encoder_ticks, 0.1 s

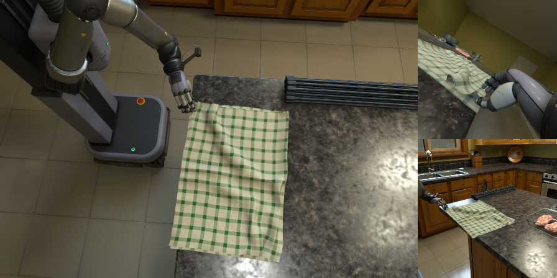R joints 154 -10 23 126 -81 -80 172, 439 -191 941, 41 -51 -76, 6 -81 58, 20, tips 13 22 104, 17 55 105, 3 55 105, -11 56 102. Torso joints 659. Camera 519 -581 1767, -2 32 -95, 100 7 0
3798,1934,2315,3485,1121,1142,4007,20,13,22,104,17,55,105,3,55,105,-11,56,102,659

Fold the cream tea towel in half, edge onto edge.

3807,1930,2323,3497,1130,1142,4011,20,13,22,105,18,56,105,3,55,105,-10,56,102,659
